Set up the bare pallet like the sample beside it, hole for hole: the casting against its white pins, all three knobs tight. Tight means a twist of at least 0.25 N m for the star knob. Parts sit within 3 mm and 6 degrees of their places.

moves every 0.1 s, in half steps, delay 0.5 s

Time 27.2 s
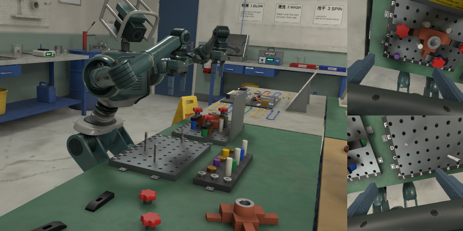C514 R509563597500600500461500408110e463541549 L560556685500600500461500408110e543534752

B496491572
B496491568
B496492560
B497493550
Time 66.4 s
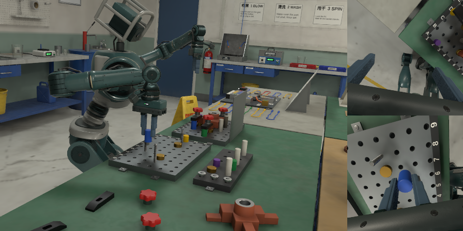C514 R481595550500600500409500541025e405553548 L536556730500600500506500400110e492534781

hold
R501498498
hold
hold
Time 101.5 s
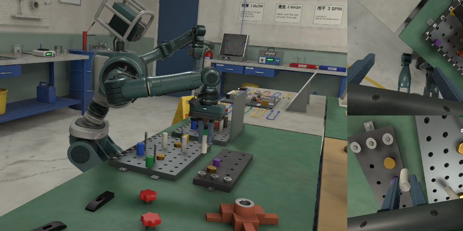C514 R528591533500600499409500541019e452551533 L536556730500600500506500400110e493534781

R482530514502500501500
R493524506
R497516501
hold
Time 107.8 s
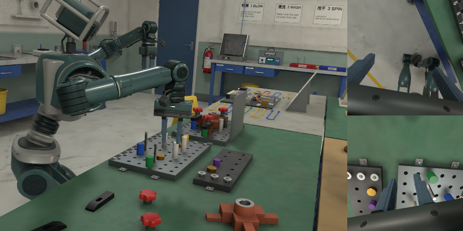C514 R504586505499600500400499509032e440548470 L470556687500600500539500408110e412534721

B480477517
B483481515
B486484512
B489487509
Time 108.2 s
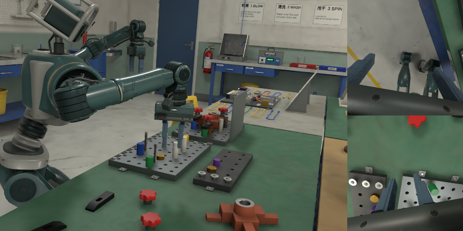C514 R504586496499600500400499502032e444548456 L457556675500600500545500411110e397534704

B492491507
B495495504
hold
hold
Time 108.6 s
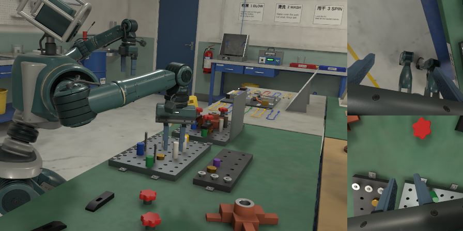C514 R505586490499600500400499497032e446548447 L450556666500600500549500413110e388534693

hold
hold
hold
R516506517500506500512
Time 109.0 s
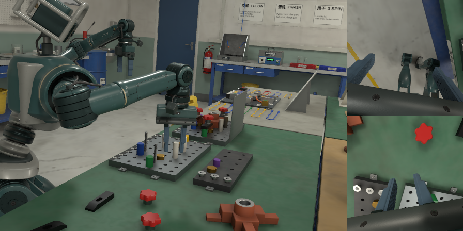C514 R505586488499600500400499496032e447548445 L448556664500600500550500414110e386534690

R533512533500514500500
R547518546500518500500
R555520552500520500500
R561522558500522500500
R563524559500526500500
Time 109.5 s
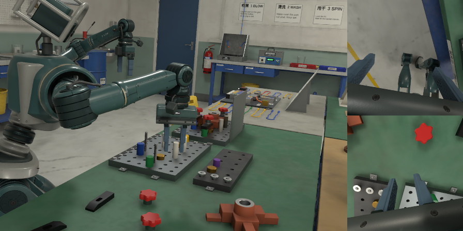C514 R506586489499600500400499497034e449548445 L448556664500600500550500414110e386534690

R560524560501526498500
R559522561499526497500
R559524561499526497500
R557530558500524500500
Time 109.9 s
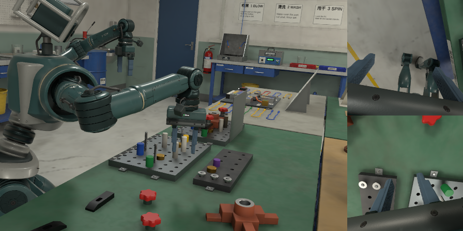C514 R516590499499600500401499511044e464553452 L448556664500600500550500414110e386534690

R547542545500518500500
R534552531501512498500
R519554516501506498500
R508550506
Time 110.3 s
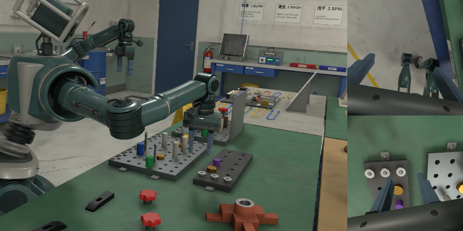C514 R529595512499600500405499530044e479559463 L448556664500600500550500414110e386534690

R502538501e497500496
R501524498
R501510498
R500506500
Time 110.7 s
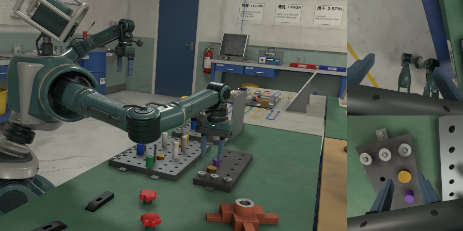C514 R538605521499600500409499541044e485564471 L448556664500600500550500414110e386534690

hold
hold
hold
R499502502500500500494
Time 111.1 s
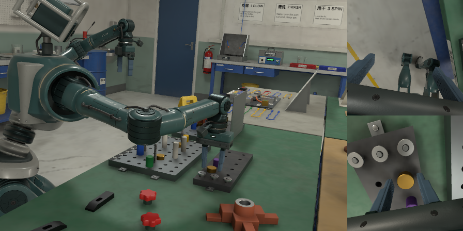C514 R539612521499600500409499542044e485564470 L448556664500600500550500414110e386534690

R498504504500500500460
R498504504500500500461
hold
hold
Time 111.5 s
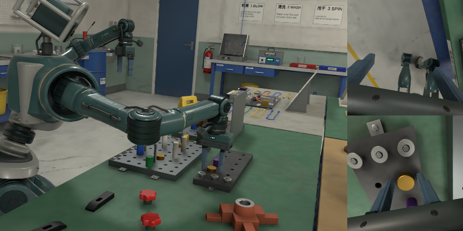C514 R539612521499600501409499542044e485564470 L448556664500600500550500414110e386534690

hold
hold
R501492503
R501482503
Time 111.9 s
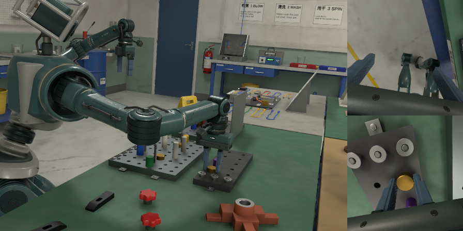C514 R539613522499600501409499542031e485564470 L448556664500600500550500414110e386534690

R501474503
R499470502
R498462504
R497454507
R487462532
R475474557
R469488576
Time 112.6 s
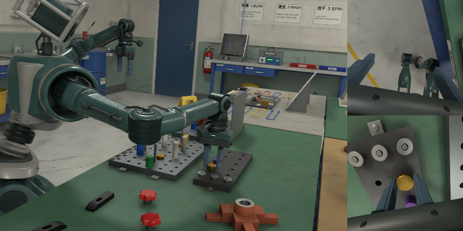C514 R539609522499600500409499542031e485563471 L448556664500600500550500414110e386534690

R463494582
R455498585
R445500583500500500500
R434502573
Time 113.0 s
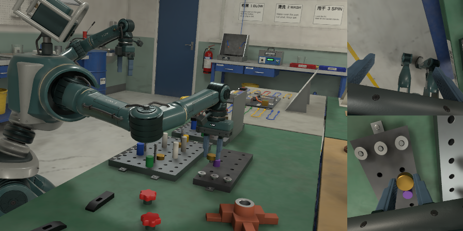C514 R537601527499600501409499542031e488563474 L448556664500600500550500414110e386534690

R426500562e512502526
R420500553e511488519
R413500547e510488520
R412500545
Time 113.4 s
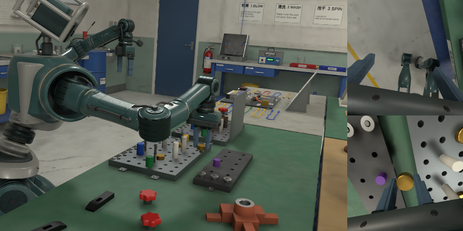C514 R528600544500600500409499542031e493565483 L448556664500600500550500414110e386534690

R414500541e512494530
R418502538e513488528
R424504535e513492533
R442516525
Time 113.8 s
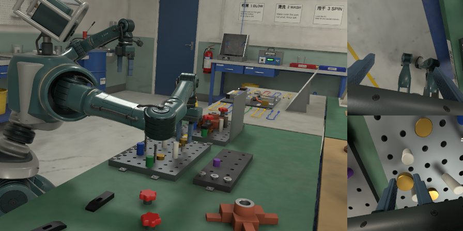C514 R512600557500600500409500542031e495564488 L448556664500600500550500414110e386534690

R461528517
R479528508
R490524502
R498514499
